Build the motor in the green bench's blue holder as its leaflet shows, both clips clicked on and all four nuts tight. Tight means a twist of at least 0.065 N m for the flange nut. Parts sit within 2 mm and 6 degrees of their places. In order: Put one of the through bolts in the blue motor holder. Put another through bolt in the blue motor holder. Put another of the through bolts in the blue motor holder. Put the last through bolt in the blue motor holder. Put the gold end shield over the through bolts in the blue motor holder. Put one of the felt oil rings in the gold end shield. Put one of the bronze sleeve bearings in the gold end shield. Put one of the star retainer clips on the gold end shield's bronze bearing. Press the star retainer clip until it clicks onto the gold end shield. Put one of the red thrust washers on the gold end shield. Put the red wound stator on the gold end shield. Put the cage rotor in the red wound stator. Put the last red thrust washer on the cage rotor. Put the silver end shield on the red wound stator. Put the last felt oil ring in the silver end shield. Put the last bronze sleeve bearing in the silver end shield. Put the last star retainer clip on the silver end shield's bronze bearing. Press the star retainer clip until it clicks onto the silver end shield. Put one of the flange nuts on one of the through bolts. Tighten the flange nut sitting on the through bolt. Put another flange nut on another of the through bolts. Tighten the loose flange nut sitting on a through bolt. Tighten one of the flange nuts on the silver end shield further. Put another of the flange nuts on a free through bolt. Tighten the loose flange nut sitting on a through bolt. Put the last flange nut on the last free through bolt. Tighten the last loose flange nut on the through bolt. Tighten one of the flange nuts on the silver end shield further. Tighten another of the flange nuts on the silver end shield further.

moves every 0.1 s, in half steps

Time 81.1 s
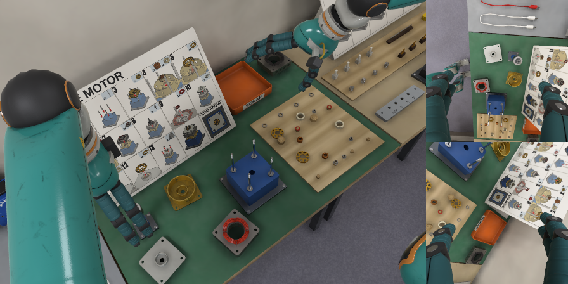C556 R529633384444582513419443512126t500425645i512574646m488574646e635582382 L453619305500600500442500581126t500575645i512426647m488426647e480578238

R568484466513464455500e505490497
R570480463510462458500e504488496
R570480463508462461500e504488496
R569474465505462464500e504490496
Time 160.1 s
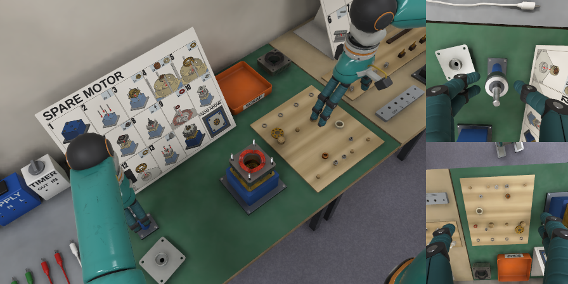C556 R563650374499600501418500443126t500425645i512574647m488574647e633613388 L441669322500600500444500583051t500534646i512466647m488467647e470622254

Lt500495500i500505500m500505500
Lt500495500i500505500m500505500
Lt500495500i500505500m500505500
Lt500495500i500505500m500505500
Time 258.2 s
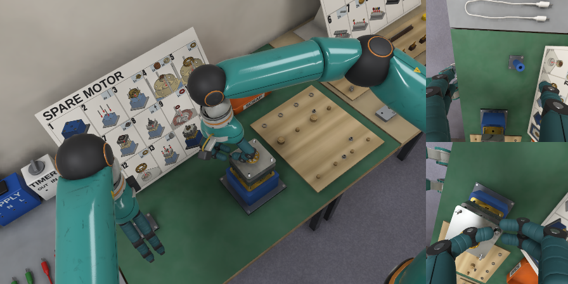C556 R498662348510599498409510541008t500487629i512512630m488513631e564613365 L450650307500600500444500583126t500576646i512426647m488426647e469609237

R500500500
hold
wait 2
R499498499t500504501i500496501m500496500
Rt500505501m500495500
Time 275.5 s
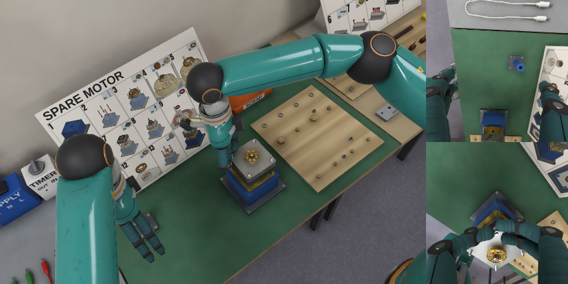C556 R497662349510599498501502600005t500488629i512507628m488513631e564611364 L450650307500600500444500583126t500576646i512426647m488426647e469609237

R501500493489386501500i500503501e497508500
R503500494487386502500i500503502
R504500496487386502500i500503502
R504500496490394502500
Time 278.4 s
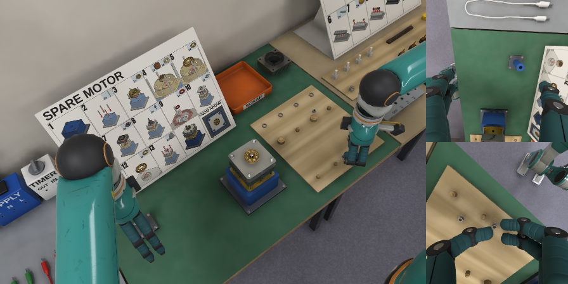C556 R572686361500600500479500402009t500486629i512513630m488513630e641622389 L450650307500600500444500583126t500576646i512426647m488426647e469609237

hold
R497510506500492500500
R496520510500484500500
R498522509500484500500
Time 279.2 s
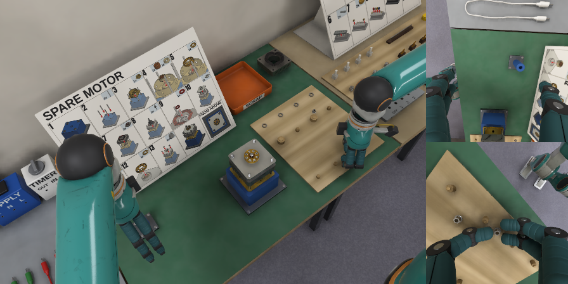C556 R571692363500600500489500401009t500486629i512513630m488513630e640624389 L450650307500600500444500583126t500576646i512426647m488426647e469609237

hold
hold
Rt500504500i500496500m500496500
R500500500500498500500t500505500i500495500m500495500
hold
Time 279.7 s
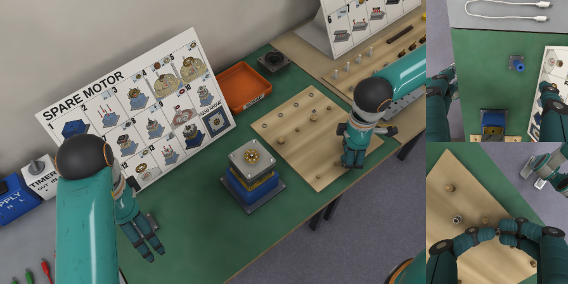C556 R571693363500600500490500400002t500490629i512509630m488509630e640625389 L450650307500600500444500583126t500576646i512426647m488426647e469609237

Rt500504500i500495500m500495500
R500498500t500499500i500500499m500499500
R500490500t500501498i500499499m500498498
R500482500
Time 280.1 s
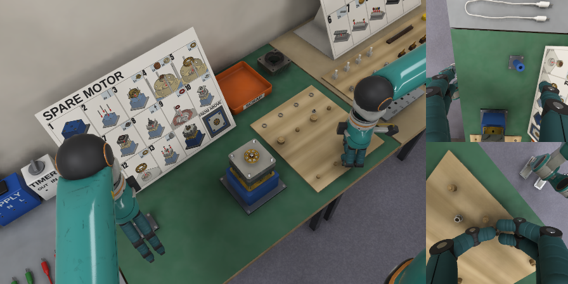C556 R571691363500600500490500400001t500490629i512507630m488509631e640624389 L450650308500600500444500583126t500576646i512426647m488426647e469609237

R500472500t500503499i500499500m500497499
R500468500m500497499
R500478500
Ri500499500
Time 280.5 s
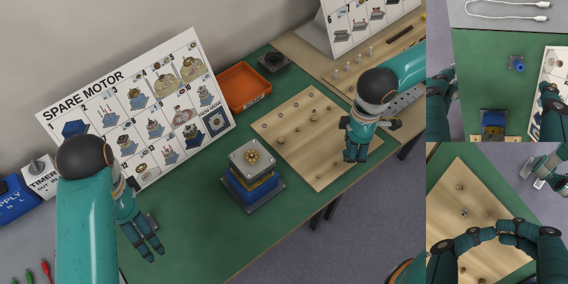C556 R571686362500600500490500400000t500490629i512506630m488509631e641622389 L450650307500600500444500583126t500576646i512426647m488426647e469609237

Rm500496498
hold
R496496499
R475478491
R448458483500496500500
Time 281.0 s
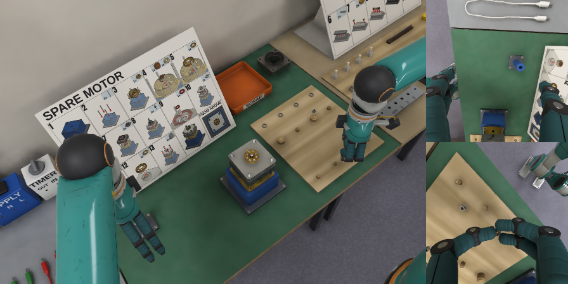C556 R568683361500600500491500400000t500490630i512506630m488509631e638622390 L450650308500600500444500583126t500576646i512426647m488426647e469609237

R428444476501494499500e410492514
R416432471501494499500e398484509
R410428468500492500500e391482499
R410428468500492500500e393478490
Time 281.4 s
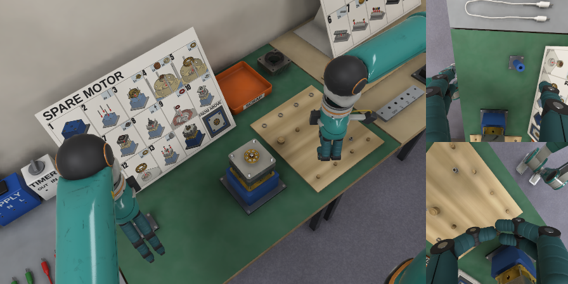C556 R550668355501600500496500400000t500490630i512506630m488509631e617620391 L450650307500600500444500583126t500576646i512426647m488426647e469609237

R409428470501492501500
R408432468501492501500
R403450467500494500500
R406470467500494500500
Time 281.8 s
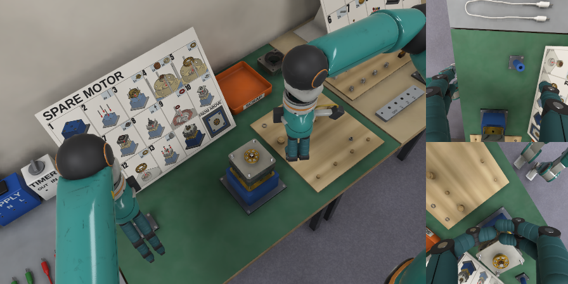C556 R529655348501600500501500400000t500490630i512506630m488509631e594615385 L450650307500600500444500583126t500576646i512426647m488426647e469609237

R432498477
R462516488
R486518495500498503500
hold
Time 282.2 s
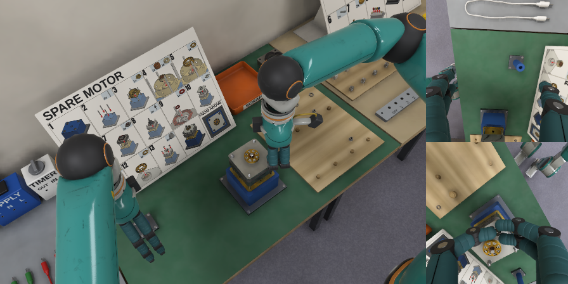C556 R522657345500600500504500400000t500490630i512506630m488509631e584616381 L450650308500600500444500583126t500576646i512426647m488426647e469609237

hold
hold
R500506503
R502512504
R503514503
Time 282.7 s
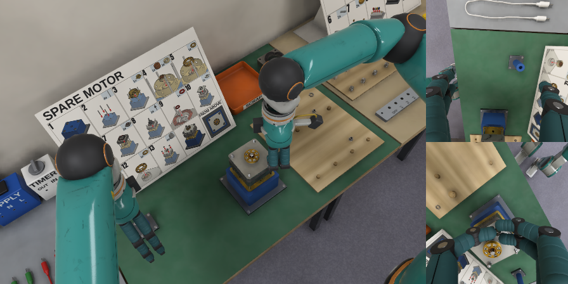C556 R522658345500600500504500400000t500490630i512506630m488509631e585617382 L450650307500600500444500583126t500576646i512426647m488426647e469609237

R501512501
R500510500
R500510500
hold
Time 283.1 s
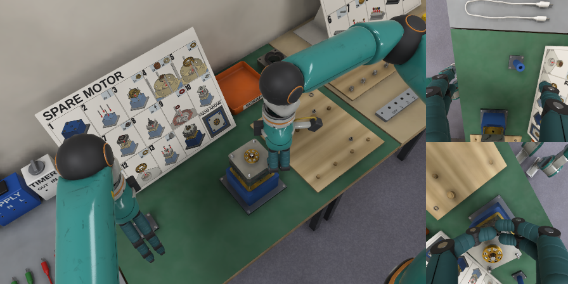C556 R522661345500600500504500400000t500490630i512506630m488509631e585618382 L450650307500600500444500583126t500576646i512426647m488426647e469609237

hold
hold
R500500497500542500500t500503498i500499499m500495497e504486498
R498500496500584500500t500505498i500498499m500494497
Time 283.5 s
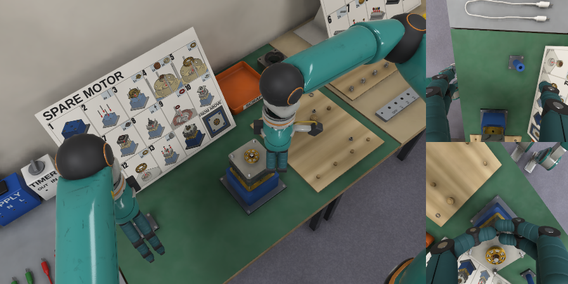C556 R522661345500600500482500402000t500490630i512505629m488509631e585617382 L450650308500600500444500583126t500576646i512426647m488426647e469609237

R498500496500598500500t500505497
R497500495500598500500
R496500496500598500500i500498500m500493496e501484496
R497500497500584500500t500504498i500499500m500494497
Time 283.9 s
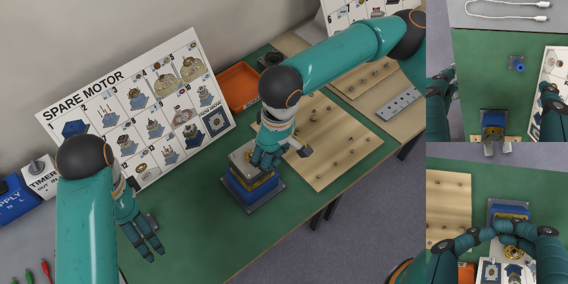C556 R522661344500600500422500438000t500491630i512503629m488510631e585614381 L450651307500600500444500583126t500576646i512426647m488426647e469609237

R500500500502510504500t500501499i500501500m500498499
R503500503502430507500t500499500m500501500
R504502504503392508500t500498500i500503500m500502500e515512510
R504500504506386508500t500496500i500504500m500504500
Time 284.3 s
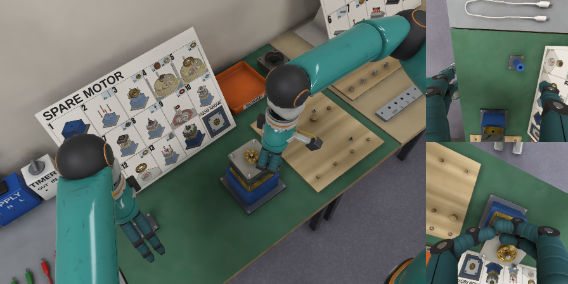C556 R522661345495600501460499408001t500489630i512505629m488511631e587615382 L450651308500600500444500583126t500576646i512426647m488426647e469609237

R503500505509386508500i500506501m500503500
R502500507512384508500i500506502e515514510
R499500507513384504500m500500499
R497500506511386499500
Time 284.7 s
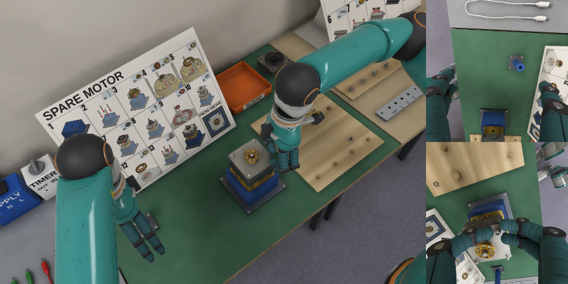C556 R522661346489599502544507410008t500487630i512511630m488513631e590618384 L450650307500600500444500583126t500576646i512426647m488426647e469609237

R496502504511386497500e499508501
R496500504513392498500i500501500
R499498501508432500500
R500500500503476500500
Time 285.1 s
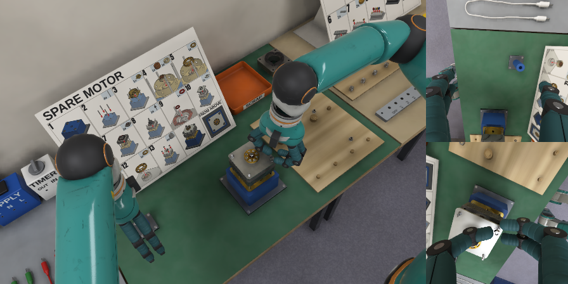C556 R522661347489599502588510453008t500486630i512512631m488512630e589620384 L450650307500600500444500583126t500576646i512426647m488426647e469609237

hold
hold
R499502499500504500500
R499502499499506499500t500505500i500496500m500496500
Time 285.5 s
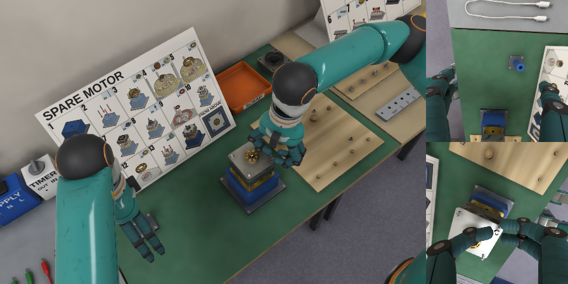C556 R521661347490599502587510452008t500486630i512512631m488512630e589620384 L450650307500600500444500583126t500576646i512426647m488426647e469609237

Ri500495500m500495500
Rt500505500i500495500m500495500
Rt500504500i500495500m500495500
Rt500501499i500500499m500499499
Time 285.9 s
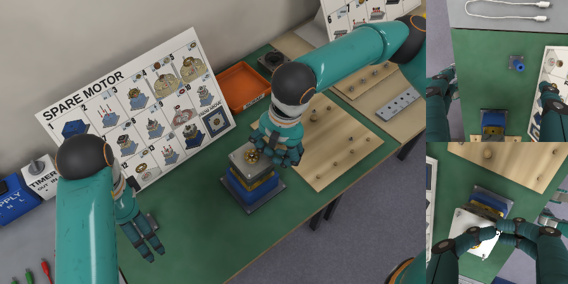C556 R521661347490599502586510451000t500490631i512506631m488509632e589620384 L450650307500600500444500583126t500576646i512426647m488426647e469609237

Rt500502497i500499499m500497498
Rt500504495i500499498m500495496
hold
R500500500499508501500t500505497i500497499m500494497
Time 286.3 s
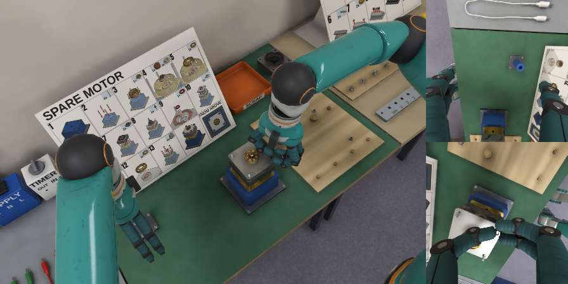C556 R521661347490599502586510450000t500490629i512505629m488510631e589620384 L450650307500600500444500583126t500576646i512426647m488426647e469609237

R501500499496546502500
R504500496490588502500i500499500
R505500494489610501500e506488500
R504500496489614501500e503484497
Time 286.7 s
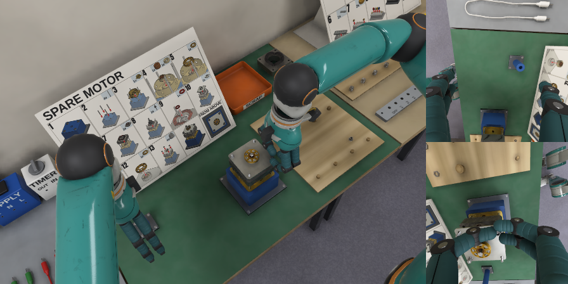C556 R522661346490599502538506408000t500491629i512504629m488510631e589619384 L450651308500600500444500583126t500576646i512426647m488426647e469609237

R501500493487614502500
R500500494487614502500
R500500494489612501500e501482496
R497500495489612501500i500499500m500493496
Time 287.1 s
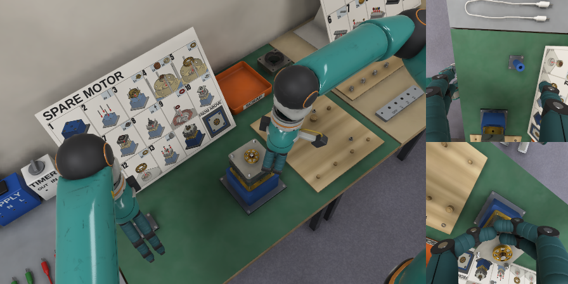C556 R522661345490599502456497410000t500491629i512504629m488510632e589616384 L450650308500600500444500583126t500576646i512426647m488426647e469609237

R494500495487614502500
R496500496490598502500t500503499m500494497
R500500500499520501500t500501500i500501500m500498499
R503500503507434498500t500499500m500501500e503504503
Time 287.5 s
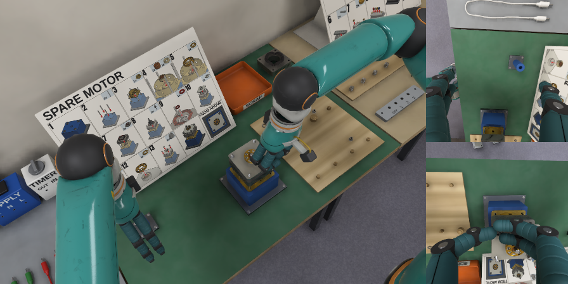C556 R522661344490599502426494433000t500491630i512504629m488510632e589615383 L450650307500600500444500583126t500576646i512426647m488426647e469609237

R504500504510394498500t500498500i500503500m500503500
R503500505513386498500t500496500i500504500m500504500
R500500506513384498500i500504500e500510503
R500500506513384498500i500505501m500501499
